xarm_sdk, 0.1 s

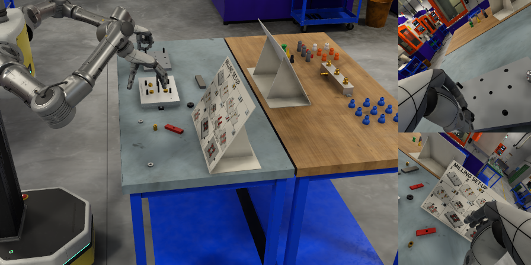R 580 -300 261, 0 0 -100, 100 0 0, 104, tips 9 -10 133, 25 112 135, 7 113 135, -11 113 131. L 622 511 56, 5 2 -100, -94 -34 -5, 0, tips 18 -40 122, 19 -62 123, 7 -47 73, -11 -44 65. Base. Camera 514 -1835 1035, 14 83 -54, 99 -17 0
right.set_servo_cartesian([580.4, -299.7, 261.0, -179.9, 0.0, 90.0])
right.set_gripper_position(850)
right.move_thumb(8.8, -9.9, 133.1)
right.move_index(24.9, 112.2, 134.9)
right.move_middle(6.5, 112.7, 135.3)
right.move_ring(-11.4, 113.1, 131.3)
left.set_servo_cartesian([622.1, 510.9, 56.4, -176.9, 0.0, -70.3])
left.set_gripper_position(0)
left.move_thumb(18.0, -40.4, 122.3)
left.move_index(19.0, -62.2, 123.5)
left.move_middle(7.1, -46.8, 73.2)
left.move_ring(-11.1, -43.8, 64.8)
base.move(0.0, 0.0, 0.0)

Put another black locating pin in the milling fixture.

right.set_servo_cartesian([580.3, -300.0, 260.8, -179.9, -0.1, 90.0])
left.set_servo_cartesian([621.8, 461.8, 75.2, -176.9, 0.0, -73.7])
left.move_thumb(17.8, -44.8, 120.9)
left.move_index(19.1, -57.9, 121.4)
left.move_middle(7.1, -46.8, 70.7)
left.move_ring(-11.1, -44.5, 63.2)
